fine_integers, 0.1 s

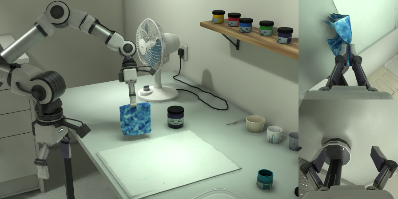R 680 -248 239, 0 -1 -100, 0 -100 1, 96. L 631 412 152, 24 -40 -89, 32 -83 46, 3. Camera 1234 -1062 806, -32 87 -37, 94 33 -2
67955,-24769,23931,31350,-8,-43,9600,63096,41235,15228,26292,5118,2281,318

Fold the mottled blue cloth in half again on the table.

67937,-24758,23936,31366,-7,-46,9600,64332,39755,15151,24809,7293,2650,502
